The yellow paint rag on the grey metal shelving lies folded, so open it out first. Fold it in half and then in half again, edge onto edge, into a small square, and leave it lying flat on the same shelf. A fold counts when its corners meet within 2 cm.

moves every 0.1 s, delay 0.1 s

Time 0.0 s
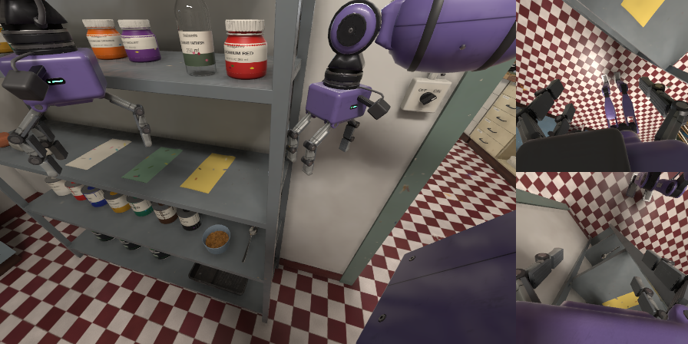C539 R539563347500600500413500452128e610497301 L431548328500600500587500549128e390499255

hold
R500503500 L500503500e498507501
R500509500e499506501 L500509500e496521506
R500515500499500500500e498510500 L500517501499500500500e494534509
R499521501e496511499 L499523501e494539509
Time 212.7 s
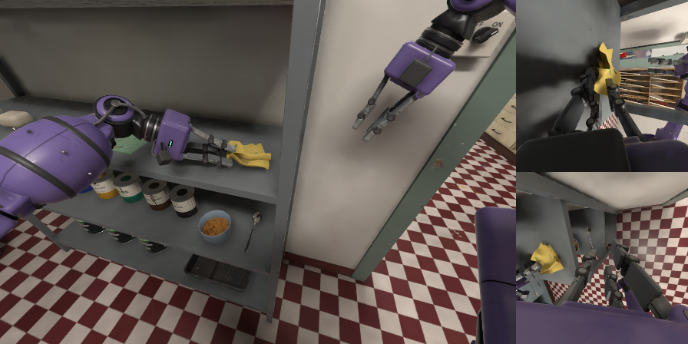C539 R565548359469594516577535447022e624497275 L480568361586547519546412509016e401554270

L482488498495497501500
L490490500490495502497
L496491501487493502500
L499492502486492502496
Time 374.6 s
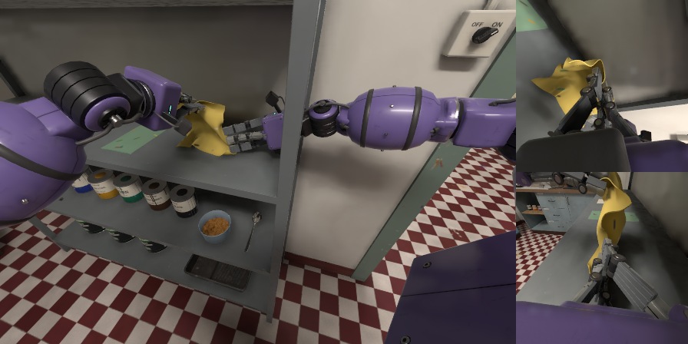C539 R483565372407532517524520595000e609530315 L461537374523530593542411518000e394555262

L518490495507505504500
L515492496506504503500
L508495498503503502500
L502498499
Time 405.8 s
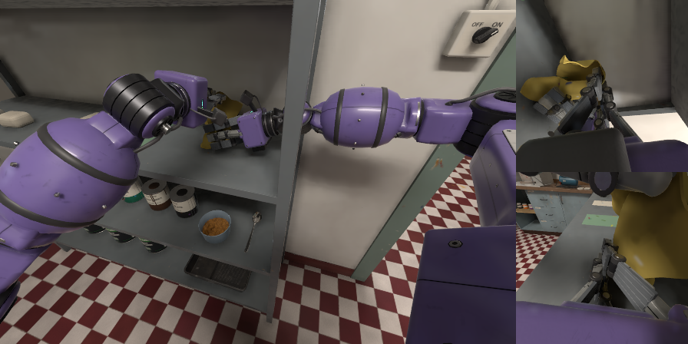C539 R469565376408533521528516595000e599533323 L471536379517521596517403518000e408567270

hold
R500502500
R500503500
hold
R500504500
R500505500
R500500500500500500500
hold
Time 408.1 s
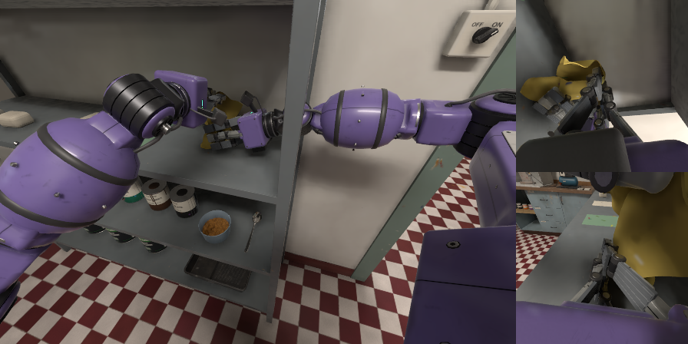C539 R469566376408532521528516595000e599533323 L471536379517521596517403518000e408567270

R500495498 L500504506494494499500
R501492498 L501505507493493499500
R501493498 L501506507493493498500
L501505507493493498500
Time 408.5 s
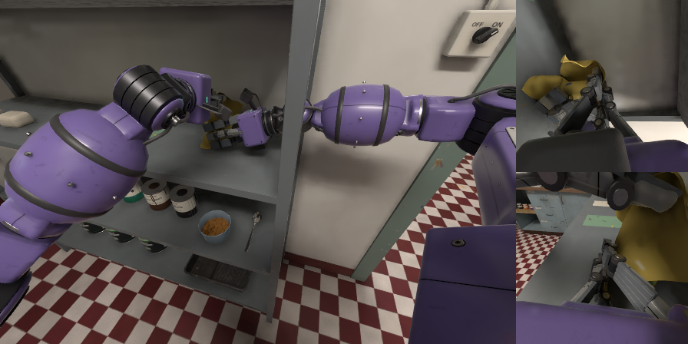C539 R469563375408533521528517595000e599530323 L471538382510529595514405527000e412564275

R500499499 L501505507493493499500
L501504506493493499500
L500504506493493498500
L500503504496496499500
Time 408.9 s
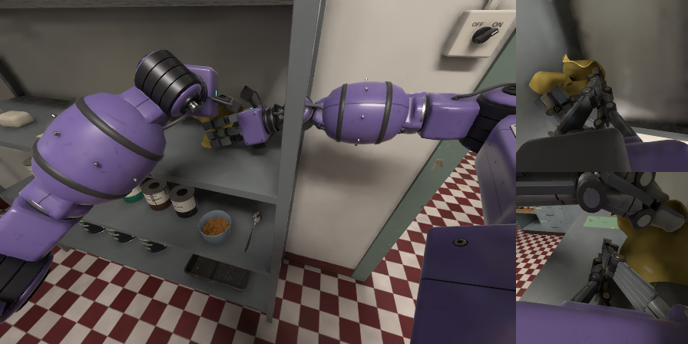C539 R469563374408533521528517595000e600530323 L471540385501539592508408538000e418560280

hold
hold
hold
hold
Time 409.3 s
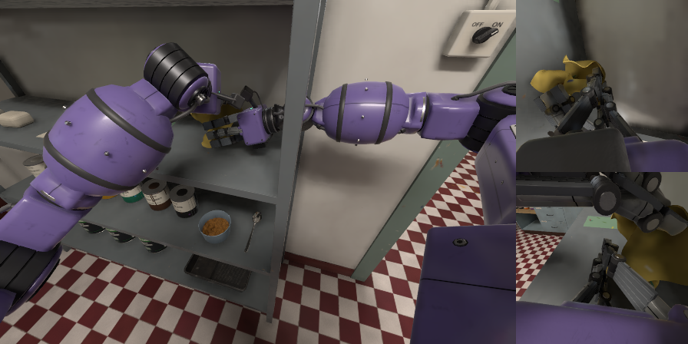C539 R469563374408533521528517595000e600530323 L471540385499541591507409541000e419560280

hold
hold
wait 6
R499500505500503500500
R498500510500506500500
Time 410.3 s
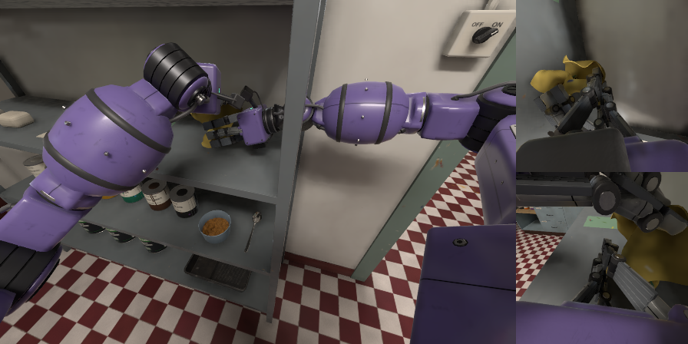C539 R469563375408533523529517594000e599529323 L471540385499541591507409541000e419560280

R496500511500506500500
R496500509500505500500
R495501508500503500500
R493502506
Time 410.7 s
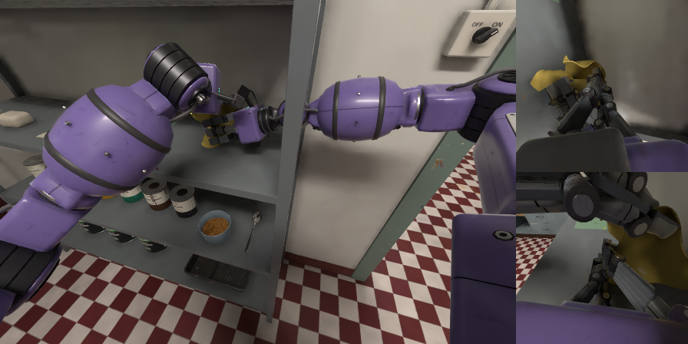C539 R467563379410533529536517592000e596525325 L471540385499541591507409541000e419560280

R494505505
R496505504
R498504502
hold
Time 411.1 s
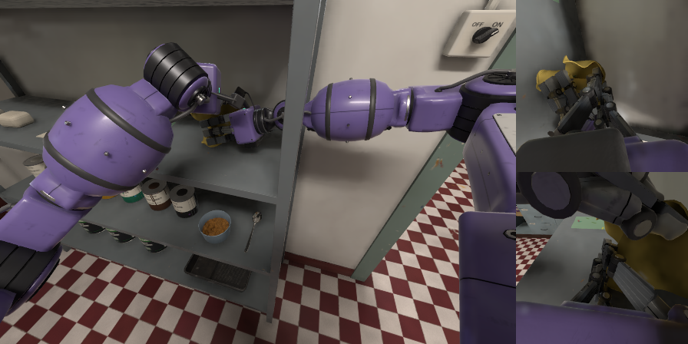C539 R464565381410533529536517592000e594527326 L471540385499541591507409541000e419560280

R500500500
hold
hold
hold
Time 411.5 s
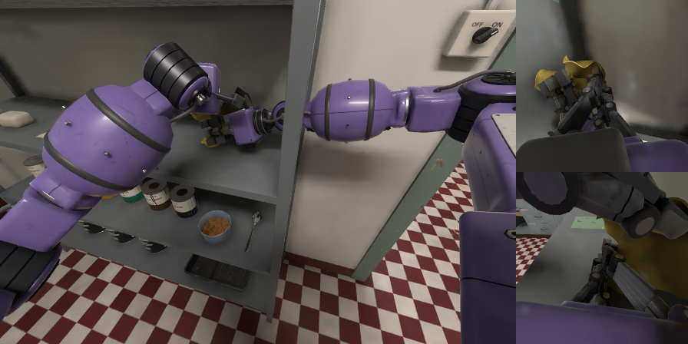C539 R464565381410533529536517592000e594527326 L471540385499541591507409541000e419560280

R500501500
R500502500
R500502500
R500502500
hold
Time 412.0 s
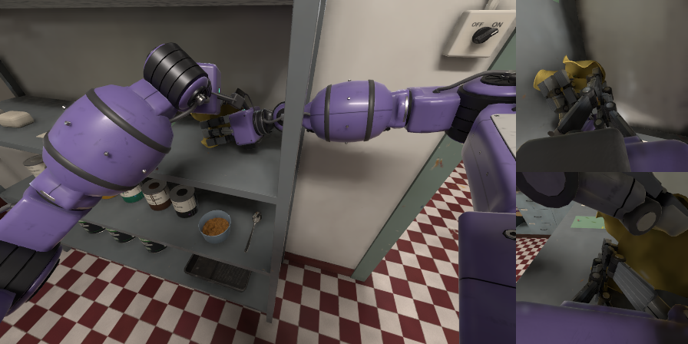C539 R464565381410533529536517592000e594527326 L471540385499541591507409541000e419560280

R500503500
R500504500 L500500500
hold
R500505500
R500506500
R500500500
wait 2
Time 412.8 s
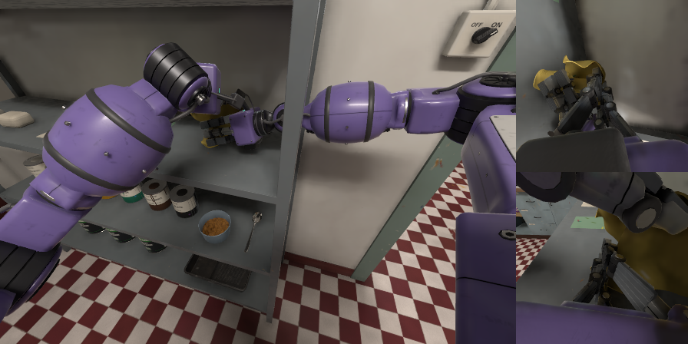C539 R464565381410533529536517592000e594527326 L471540385499541591507409541000e419560280

hold
hold
hold
hold
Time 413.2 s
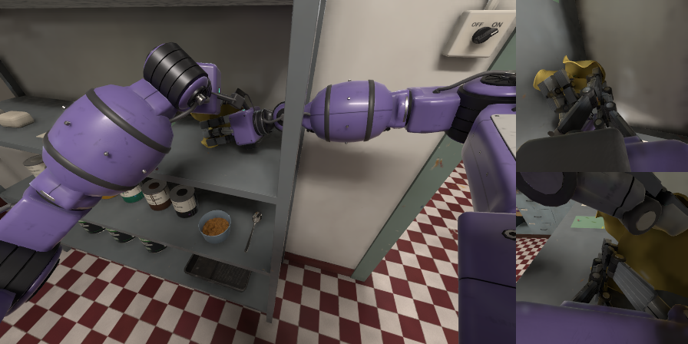C539 R464565381410533529536517592000e594527326 L471540385499541591507409541000e419560280

hold
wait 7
R500502500 L497495499502503502500
R501503499 L494491497505507504500
R504503496500499500500 L492489495506509505500
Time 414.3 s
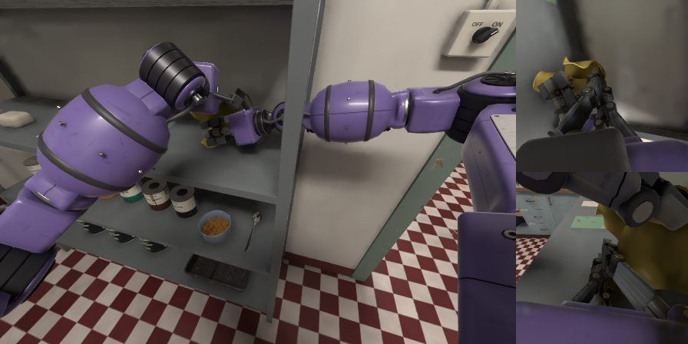C539 R464565381410533529536517592000e594527326 L470538384502537593511408537000e416560279

R509503494499497500500 L492489494506509505500
R512503492499495500500 L492490492505508505500
R513503491499495500500 L492493489505507505500
R513503491499495500500 L493495485505507505500
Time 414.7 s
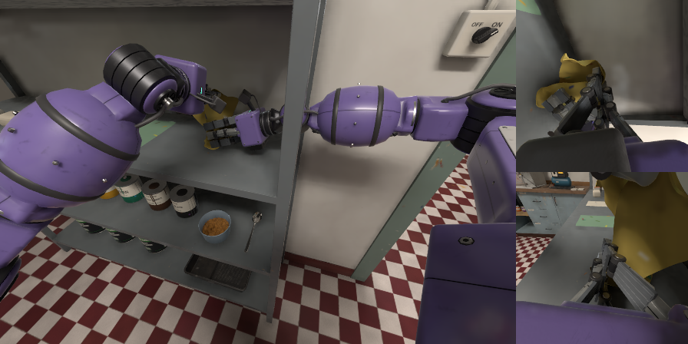C539 R469565378409532524531518593000e599532323 L466534381511530595523406527000e407560273

R513503491499495500500 L493497482504507505500
R513502491499495500500 L493499481503506505500
R513502490499494500500 L493499481503506504500
R511502489499494499500 L494499480503505504500
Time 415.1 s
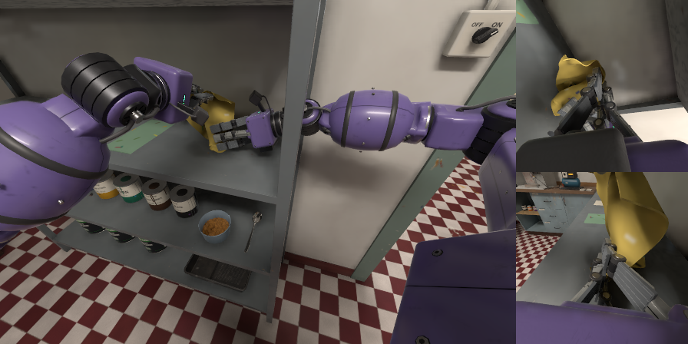C539 R475565374407532517524519595000e604535320 L463533372518526595532407519000e399561265

R510502489499494499500 L495499480503505504500
R509502488499494499500 L496501480502504504500
R508502487500494499500 L497502479501503503500
R506502485500493499500 L497502479500503503500
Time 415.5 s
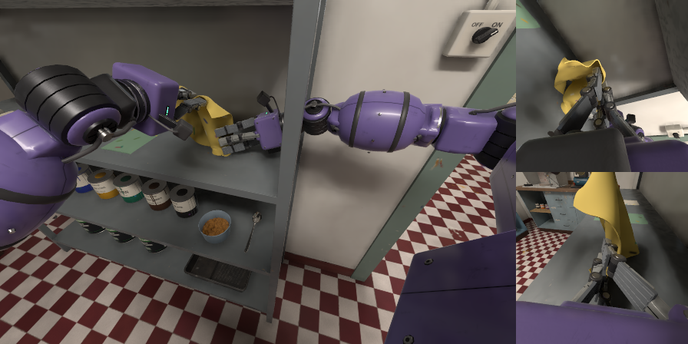C539 R479565368406533509516519597000e607535317 L461533363523524594538409514000e392561257

R505502484500493499500 L497501479500503503500
R505502485500493498500 L497501480501503503500
R506502485499493498500 L497502480501503503500
R506502485499493499500 L498502481501503503500
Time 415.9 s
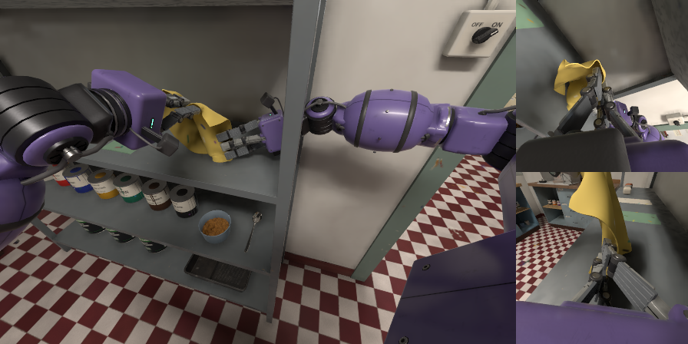C539 R481565362406535499506520598000e608535316 L460534353526524594543410511000e387561250

R505502487500494499500 L498501484500503502500
R503502492500496499500 L498500491
L500500498500501501500
L500501501
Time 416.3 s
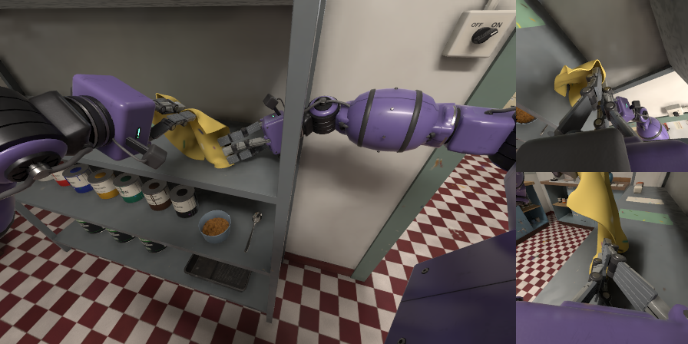C539 R482565358407535494501519598000e609534315 L460534349528524593545411510000e384560246

hold
hold
hold
hold
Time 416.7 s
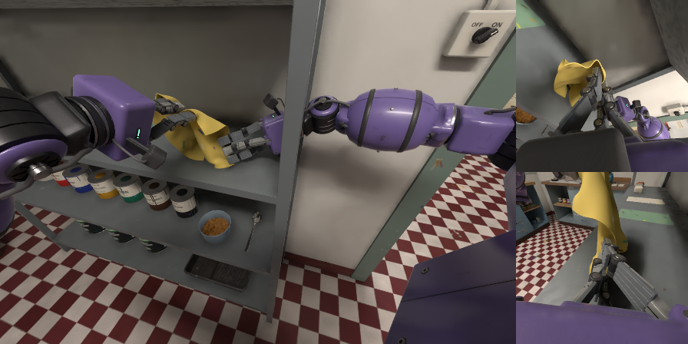C539 R482565358407535494501520598000e609535315 L460534349528524593545411509000e384560246

hold
hold
hold
hold
hold
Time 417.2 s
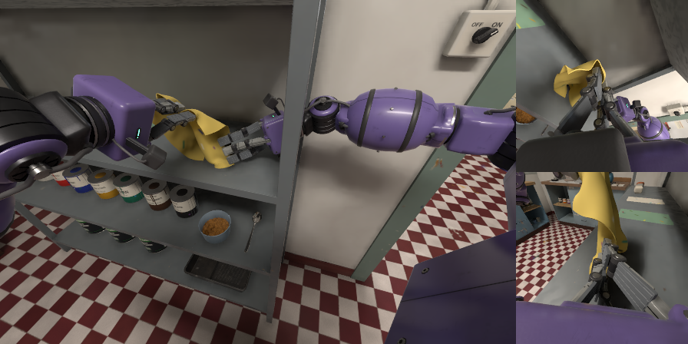C539 R482565358407535494501520598000e609535315 L460534349528524593545411510000e384560246

hold
R497502496499498498500 L497501492498501499500
R494503493497497496500 L494501484496502497500
R492503491496496495500 L492501479494504496500
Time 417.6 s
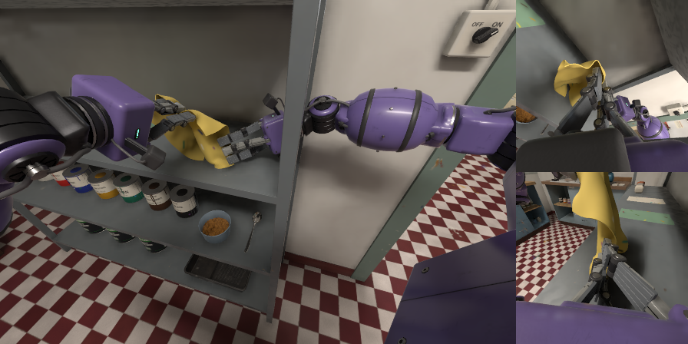C539 R481565357407537492499521598000e608535316 L459534346529526592545411511000e382559242

R491503490496495496500 L492502477494504496500
R491502490496495496500 L491503478494504496500
R491502490496495495500 L490504478493504496500
R491503491497495495500 L488505480493504497500
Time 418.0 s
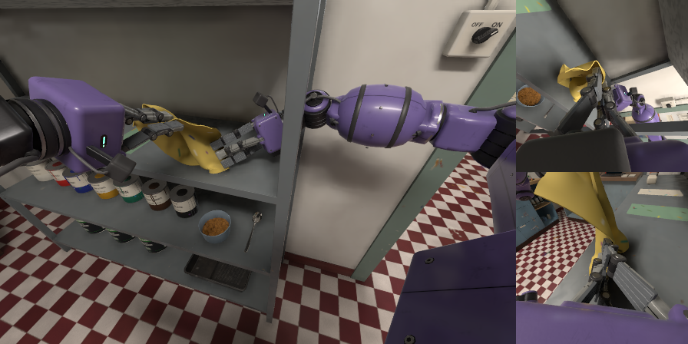C539 R478565353411542483494527596000e604536320 L455535337536532588540410517000e377555231

R492502491497495496500 L487507481492504497500
R492502491497496496500 L487510483492504496500
R493502492497496496500 L485512485492503496500
R495502495498497497500 L484513489492502496500
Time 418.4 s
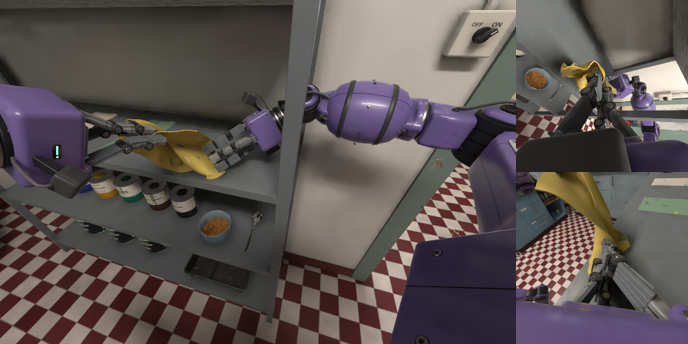C539 R474566349415546475490531594000e599538323 L449539328543540581536410525000e373551220

L484514494493501496500
L485516499495500496500
L484518502496499497500
L484519504495499497500
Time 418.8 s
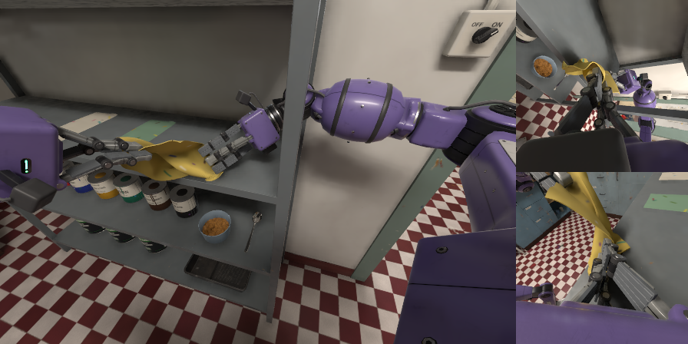C539 R473566349416547473488533594000e598538324 L443546326546544577531411533000e372552214

L484519505496499497500
L485518507497498497500
L485517509497497498500
L486516512498497499500
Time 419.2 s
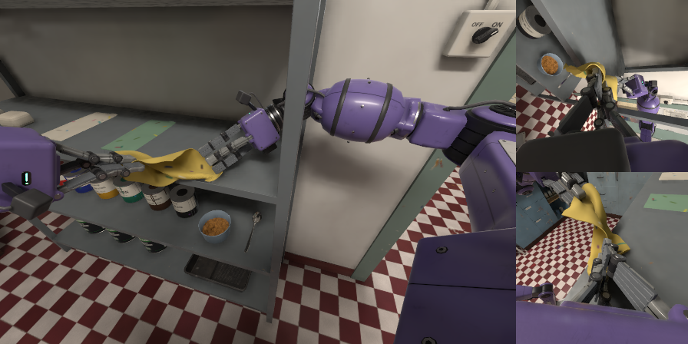C539 R473566349416547473488533594000e599538324 L436554329546547575526411539000e373556212

L487514515500496499500
L489512514500496500500
L491511512500497500500
L494506507500498500500
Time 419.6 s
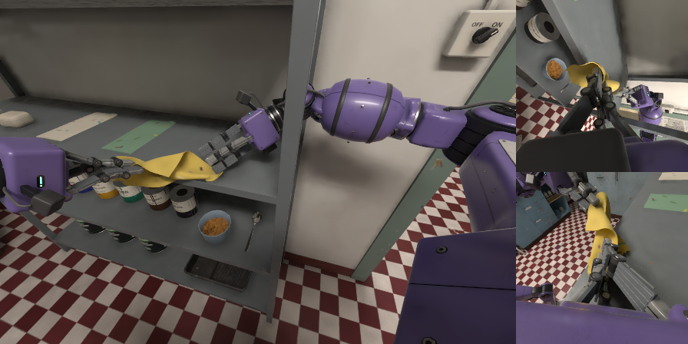C539 R473566349416547473488533594000e599538324 L430560335543547577523412541000e374559214

hold
hold
hold
hold
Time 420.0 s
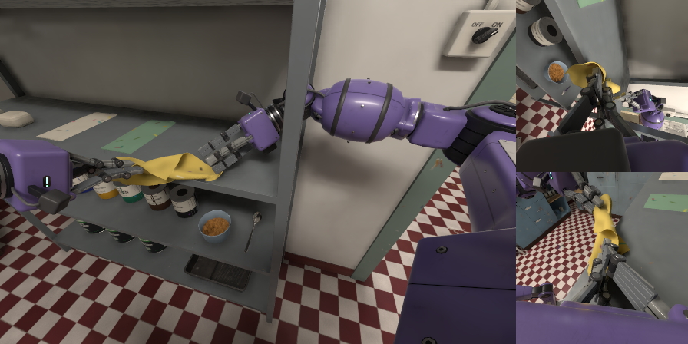C539 R473566349416547473488533594000e598538324 L429561336542547578522412541000e374559214

hold
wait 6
L501500502
R502502501500500500500 L505497509500499500500
R504502502500501501500 L509493517501498500500
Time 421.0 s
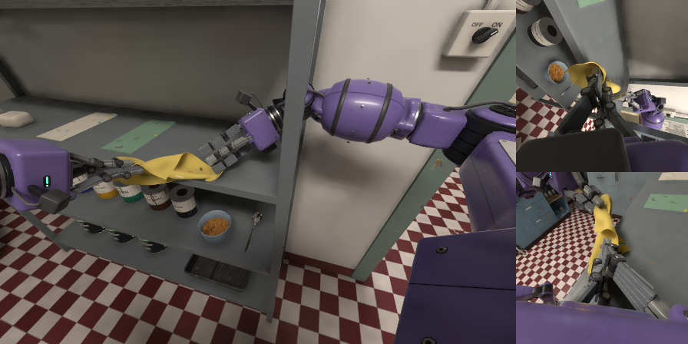C539 R473566349416547473488533594000e599538324 L430560337542547578522412541000e374559216

R506502503 L513491523501497500500
R506501503500501501500 L514490525501497499500
R506501504501501501500 L514490526501497499500
R506501503 L515491526501497499500
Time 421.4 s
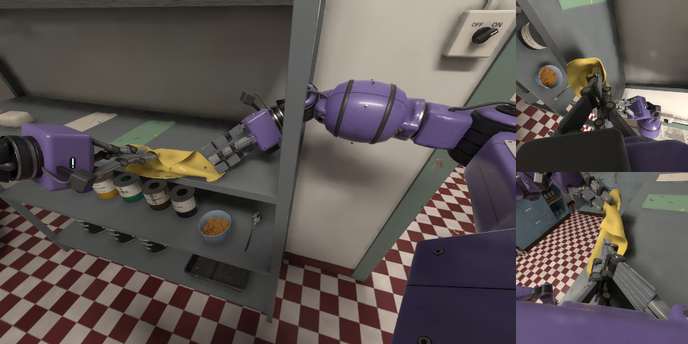C539 R476566350415546475489532594000e601537322 L436556348539545580520411541000e377561229

R505501503 L516494526501497500500
R505501503501501501500 L517497525500497500500
R505501503 L517499525500497500500
R506501502500501501500 L518501525500497500500
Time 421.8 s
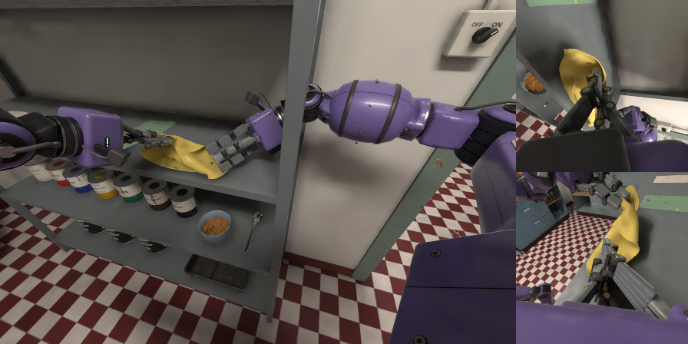C539 R478566351414545476490531594000e602537321 L443554358536545582518411541000e383561243

R506501503500501501500 L518503526499497501500
R505501503 L518503526499497501500
L519504524499497500500
L519506523499498501500
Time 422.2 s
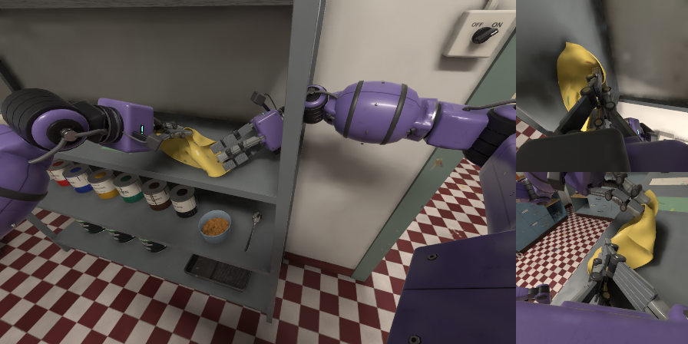C539 R480566352413544477490531594000e604536320 L451555370532546582517411543000e391562255

L519508522498498501500
L520510521498498501500
L520512520497498501500
L520513518497498501500
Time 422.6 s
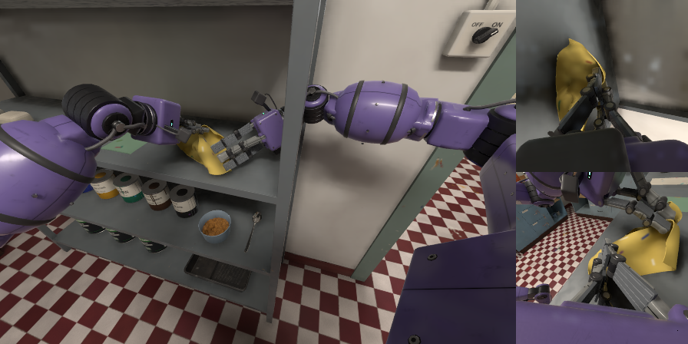C539 R480566352413544477491531594000e604536320 L459559379530550582517413547000e400561265

L518512515498498501500
L514510512498498501500
L508506506
hold
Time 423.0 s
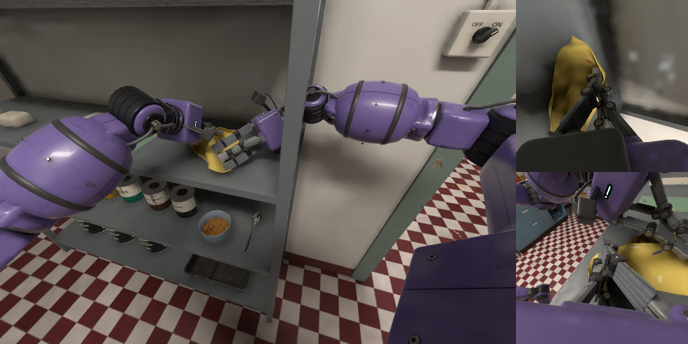C539 R480566352413544477491531594000e604536320 L466564385527553580517415550000e406561271

hold
L499499500
hold
R500501500 L500500501
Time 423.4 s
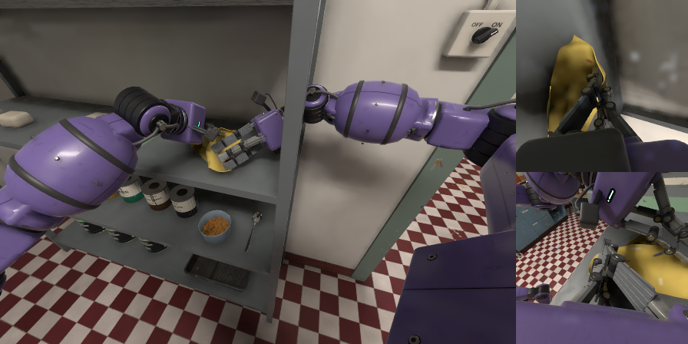C539 R480566352413544477490531594000e604536320 L467564385526553581517415550000e406561271

hold
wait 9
L500498501500500500512
L500495502500500500526
L501494503
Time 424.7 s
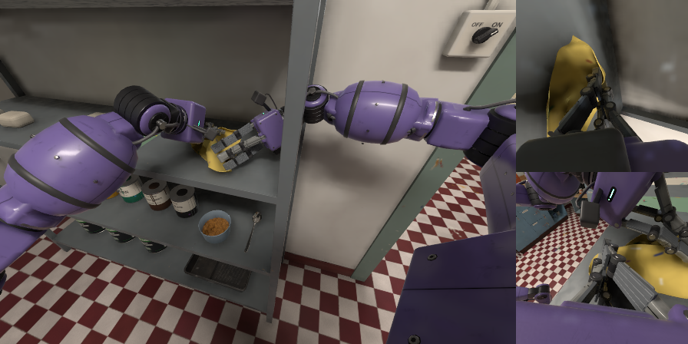C539 R480566352413544477490531594000e604536320 L467563386527553581517415550000e406561271

L501495503
hold
L499499499
L497496493
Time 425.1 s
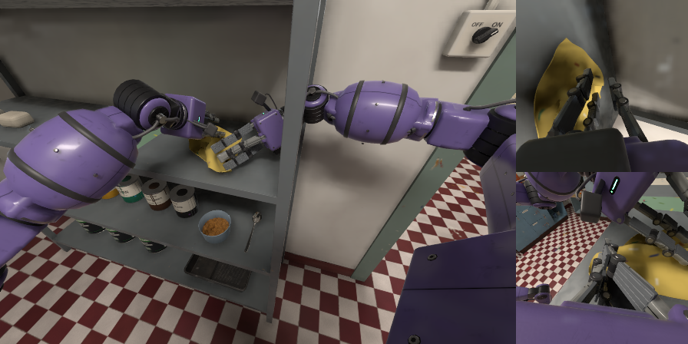C539 R480566352413544477490531594000e604536320 L467561386527553580517415550026e406560272

L493493488
L491491485500501500500
L491491484499501501500
L489493484498502503500
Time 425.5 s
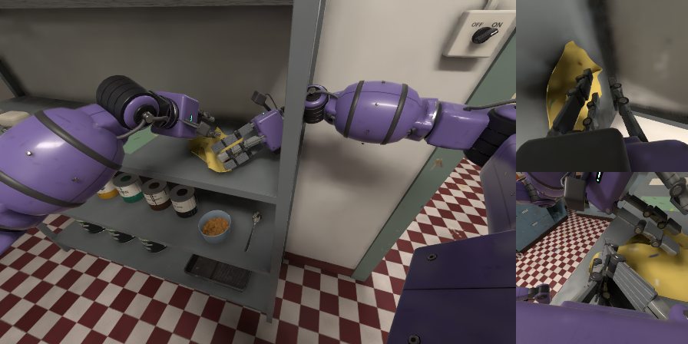C539 R480566352413544477490531594000e604536320 L463558380527554580518416551026e401559268

L487494484498504504500
L484496485498505506500
L483497486497505507500
L486498487497505506500
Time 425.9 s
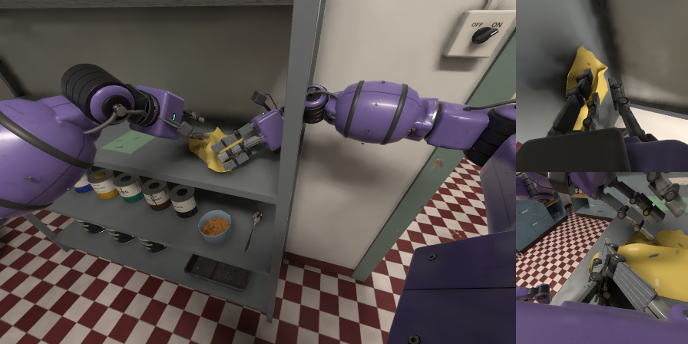C539 R480566352413544477490531594000e604536320 L456555373527559576530420552026e395554264

L488498489497505505500
L493499493498503503500
hold
hold
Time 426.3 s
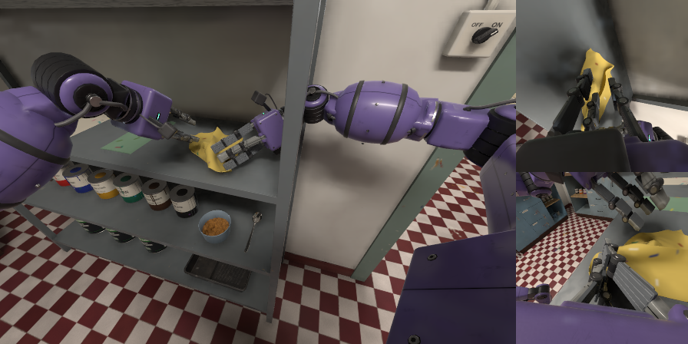C539 R480566352413544477490531594000e604536320 L454555370528561574534422552026e393552261

R500501500
hold
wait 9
L501507499497500501500
L502514498494500502500
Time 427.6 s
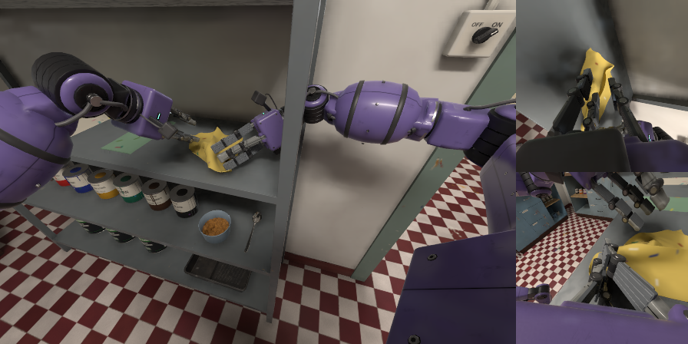C539 R480566352413544477490531594000e604536320 L454556370527563573535423554026e393552262

L503517499494500503500
L504517499495500502500
L503516500496500501500
L503514501
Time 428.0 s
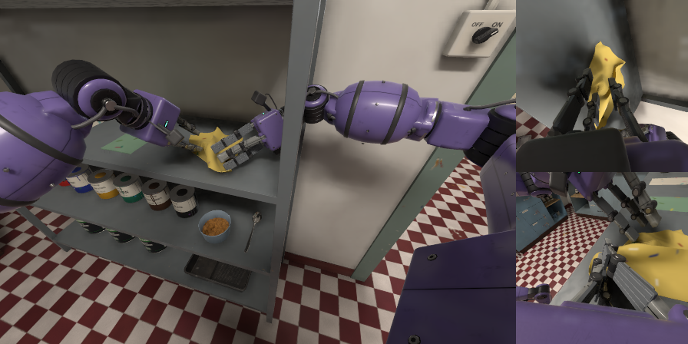C539 R480566352413544477490531594000e604536320 L455563369525569568537428559026e395552264

L502508501
hold
hold
hold
L500501500
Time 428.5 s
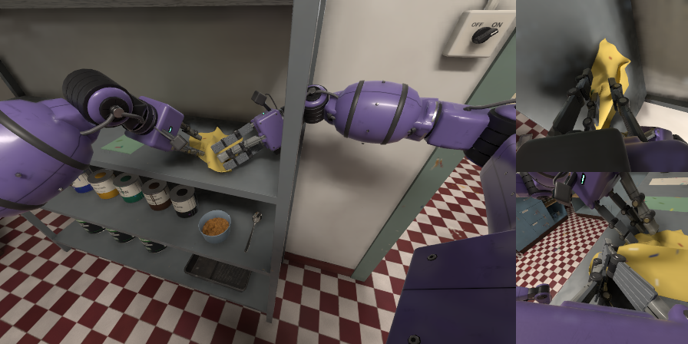C539 R480566352413544477490531594000e604536320 L456565370525569567537429560026e395553264

L500502500
L500502500
L500502500
hold
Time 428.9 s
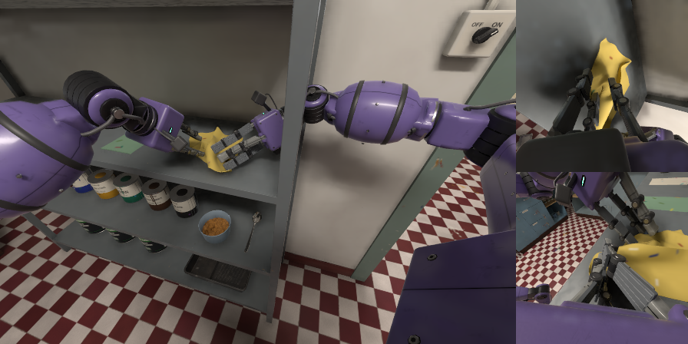C539 R480566352413544477490531594000e604536320 L456566369525569567537429560026e395554263

L500502501
L500502501
L500502500
L500502500
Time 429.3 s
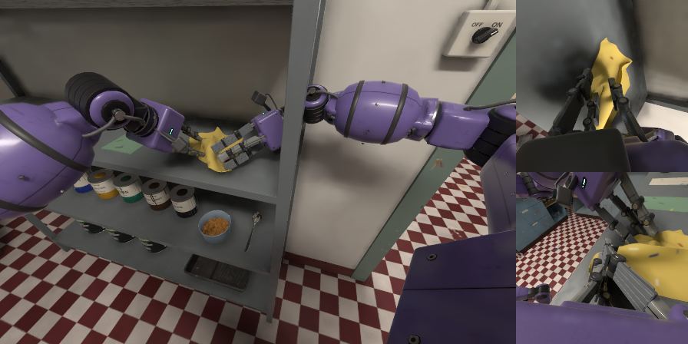C539 R480566352413544477490531594000e604536320 L456567370525569567537429560026e395554263

L500503500
L500503500
L500503500
L500503501
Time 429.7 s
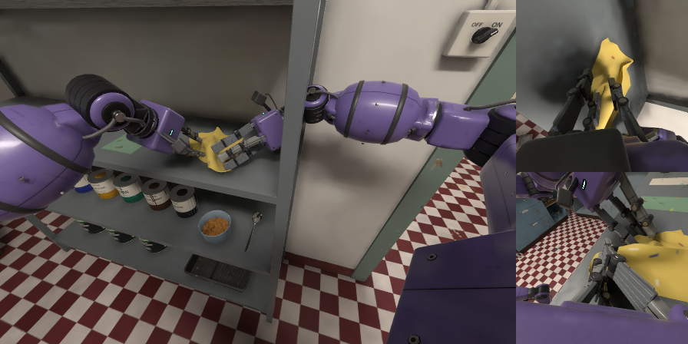C539 R480566352413544477490531594000e604536320 L456567369525569567537429560025e395554263

L500503501
L500503501
L500503500
hold
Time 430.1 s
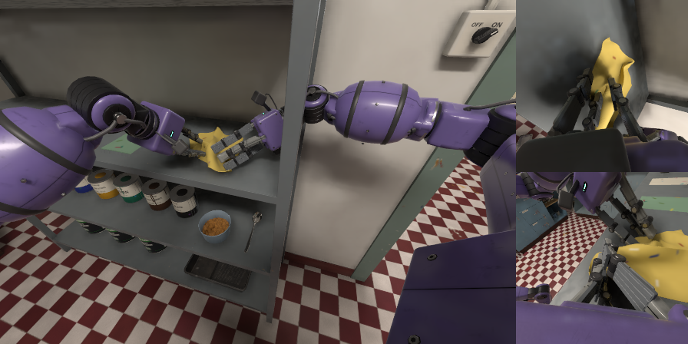C539 R480566352413544477490531594000e604536320 L456568369525569567537429560024e395555263

hold
hold
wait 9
L494501502
L488501503
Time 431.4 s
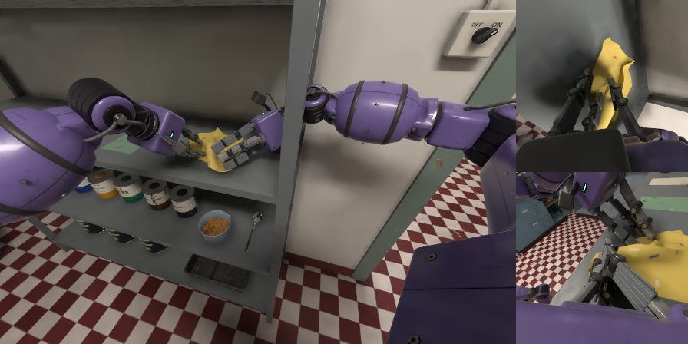C539 R480566352413544477490531594000e604536320 L455568370525569567537429560024e395555263

L485500503
L485500502
L485501503
L485501504
